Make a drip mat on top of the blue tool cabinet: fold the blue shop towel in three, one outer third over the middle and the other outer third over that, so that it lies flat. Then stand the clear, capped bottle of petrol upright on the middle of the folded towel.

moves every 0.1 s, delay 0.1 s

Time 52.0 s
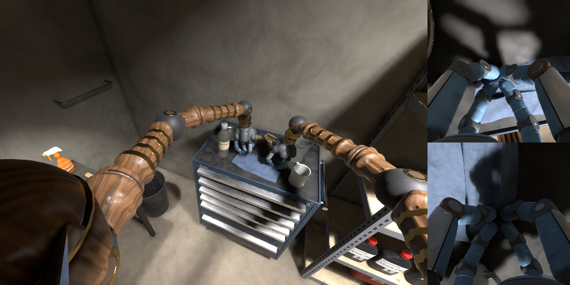C541 R589682413487599506596511526016t500481675i518499674m502516673r484499673e619591308 L551679436514599493595489529008t500515677i513502676m499487676r487499676e463589373

R502499495t500503499i493501497m498496498r504501498
R502499495t500503499i492501496m498494497r506502497
hold
R501498497r507502498 Lt500497499i495498498m501504498r505500498
R500494497501500499500t500502499i494502497m498495498 L499497497t500496498i493498497m501506497r507500497
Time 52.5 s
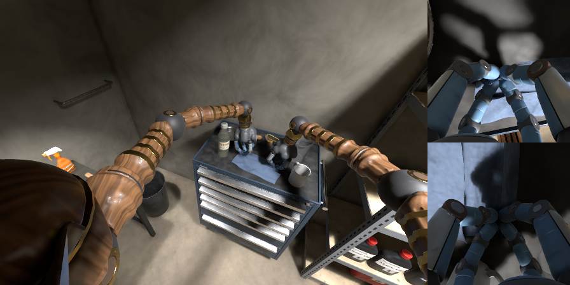C541 R589682412487599506596511526009t500485673i514498672m501513672r487499672e620591307 L551679436514599493595489529008t500515676i513502676m499487676r487500676e463589372

R499487498t500502500 L499495496t500499500i497498499m501502499r503500499
R499482498501500499500 L499488496501500502500m501503499e507492500
R499480498500500498500i495501499m499495498r505501498 L499482496502500503500t500499500e509487502
R500486497t500502499i495501498 L500486497t500497499i496498498m501504498r505501498
Ri494501498m499494497r506501497 Lt500498499r504501498
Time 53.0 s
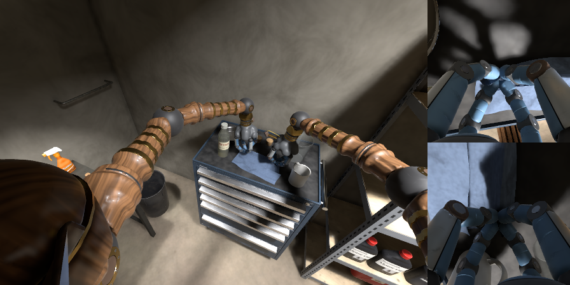C541 R589674412490599507596508526008t500486674i512498673m501513673r487499673e623587306 L550674435511599494595491529007t500514677i513502677m499487676r487499677e462585373

R500499499t500503499
Rm499494497
Rm499493497r506501497
Ri494502497r507501497
hold
Rt500503499 L500498498
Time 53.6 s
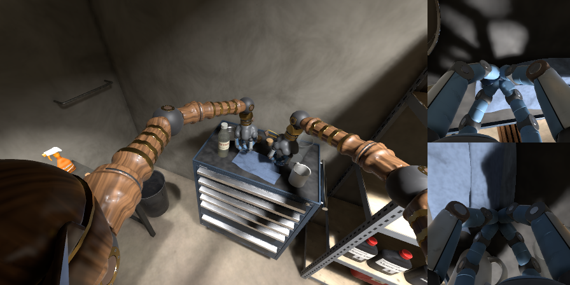C541 R589674412490599506596508526006t500487674i512498673m501513673r488499674e622586306 L550674435511599494595491529007t500514677i513502676m499487676r487499677e462584373

Ri493502496m499493496r507501496
L500499498
Rm498492496r508501496
hold
Rt500503499
hold
R500499497 L499498498
R497495494t500503498i492502496r509502495 L497495495500501501500
R494491489m498491495 L495491491500502501500
R492490484m499491496 L493489486501503500500
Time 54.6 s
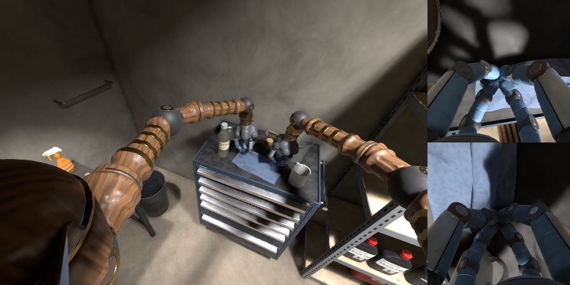C541 R588674411490599506596508526004t500489674i512498674m501512674r488498674e623586306 L549674434510599494596492528007t500514677i513502676m499487676r487499677e461584373

R490491481499500499500e506493497 L491489483501504500500
R488493480 L490492481500505501500
R488495480 L489496481500504501500t500497499i495498498m501505498r505501498
R489500480499500500500t500504498 L490501481500504501500t500498499i496498498m501504498r504501498e490499500
R490504481 L490505481500505501500e492500500
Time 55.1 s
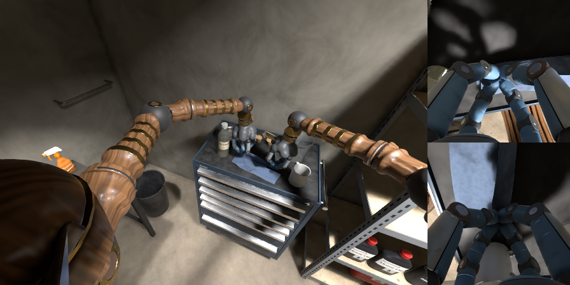C541 R583669402491599506596507526004t500488674i511498674m502512674r488498674e630583302 L545669426509599495597492521007t500514677i513502677m499488676r487499677e450581374

R490508482499500499500 L491508483500505501500
R492511484 L492510485500504501500
R493512487i491502496 L494511488500504501500
R495511491 L496511491
R496507495 L499507493500501500500t500499500i498498499m502502499r503501499
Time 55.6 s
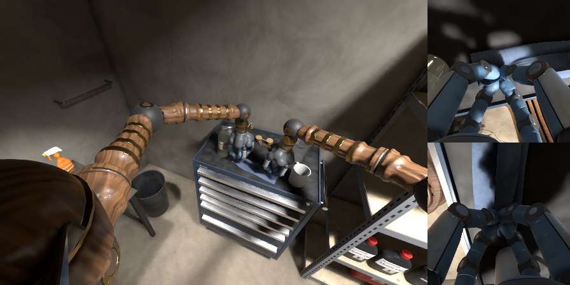C541 R578674393492600505597506525004t500489674i511498674m502512675r488498674e633585299 L540674418507600495599494513007t500514677i513502677m498488676r487499677e444582374

R497502498m498491495 L501501496t500502501i503498501m502497501r498501501
R498498499t500501499i495501497m498494497r506502497 L501498497500501500500t500505502i506498502m501493502r494501502
R499497499t500495502i504501501m498503501r498502501 L501497497500502500500i506498502m501494502r494501502
R500497499498500501500t500489504i511501504m498510504r490502504 L501497498498502501500t500507501i508499501m501492502r491500501
R500497500497500502500t500491504r490502504 L501496499497502502500t500502500i503500500m500497501r497500500
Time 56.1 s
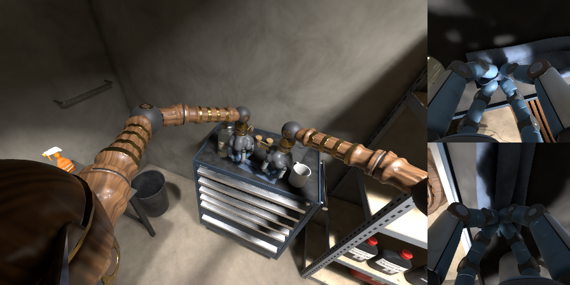C541 R577676392492600505596506526006t500487675i512499675m501512675r487498675e633586299 L540676416507600495599494510016t500518679i518500678m500482678r483500679e443583373

R500497500496500502500t500491502i511501503m500512503r488501503 L501497499496502502500t500506500i506500500m500493500r493500500
R501497500496500502500t500497501i505501502m500505502r495500502 L501497499496501502500t500502500i502500500m500498500r498500500
R501497500496500503500t500493501i508500501m500507501r493500501 L501496498496500503500t500507500i507500500m500493500r493500500
R500497500495499503500t500498500i503500500m500502500r498500500e488501508 L502496498495500504500t500502500i502500500m500498500r498500500
R500496499494499503500t500493500i507500500m500507500r493500500 L502496499494501504500t500507500i507500500m500493500r493500500
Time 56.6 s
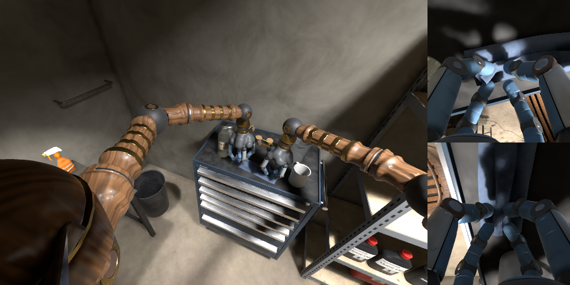C541 R577675393488599498596512525030t500475679i525500679m500525679r475500679e630587301 L540675416503599487600498508029t500525679i524500678m500476679r476500679e449583374

R500496500494500503500t500499500i501500500m500502500r499500500 L502496499494501504500t500502500i502500500m500498500r498500500
R499497498493500505500t500494500i506500500m500506500r494500500 L499497497493500504500t500507500i507500500m500493500r493500500
R497497495491499506500t500495500i506500500m500505500r495500500 L496497495492500505500t500505500i506500500m500494500r494500500
R497501491492499505500m500505500r495500500 L494500493492500505500e524503498
R494504490494500503500r497500500 L495503490493501504500t500502500
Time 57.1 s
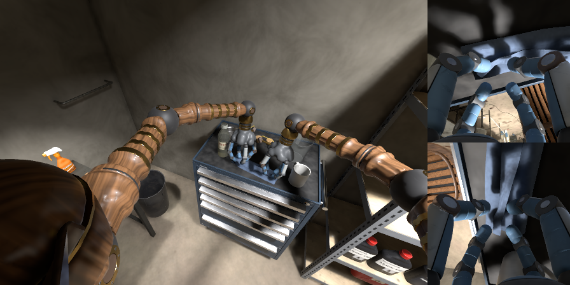C541 R576674392480597484594523524045t500468679i532500679m500532679r468500679e624588305 L539673415495596474599507507045t500533679i532500678m500468679r468500678e459584374

R494506488496500502500 L494505488
R493505486 L494505486499500501500
R493504486 L493505486
R494504487e502502498 L493504487
R495504490 L494503490
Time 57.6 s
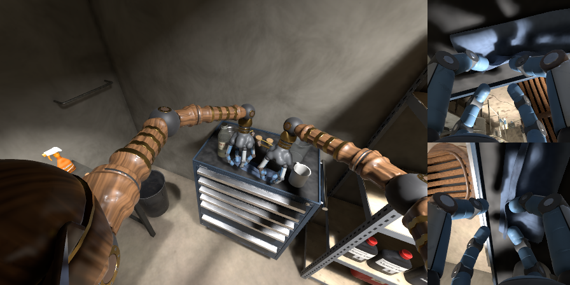C541 R572677386477595478593528522049t500466679i535500679m500534679r466500679e624592304 L536676409491594468599512506050t500535679i534500678m500465679r466500679e458586373

R497503493 L496503492
R498503495 L498502495
Li501500501
R500500498m500502501 L500500499
hold
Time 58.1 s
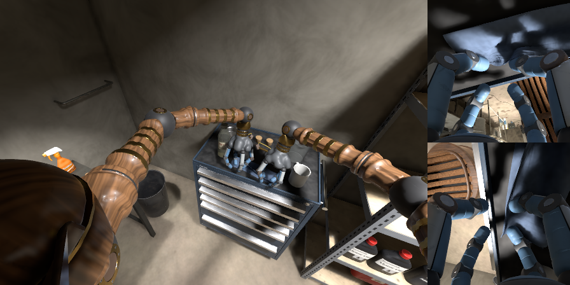C541 R571678383477595478593528523048t500466679i535500679m500533678r466500679e626592303 L534678406491594468599512506050t500535679i533500678m500465679r466500679e454587374

Rm500503501 Li503500501
Li503500502
R500496498501500499500t500499500i501500500m500505502r499500500 L500496498501499500500t500501500i505500502m500499500r499500500
R500489498501500497500 L500489498503498501500
R501481500501501497500t500498500m500505501r498500500 L501482499505496501500t500501500i505500501m500498500r498500500
R503476503502500497500m500501500 L502477502505496501500t500501500i501500500m500499500e502485502
R508482509502500496500i501500500m500500499 L504481508505496501500t500502500i500500499m500498500r498500500e509486502
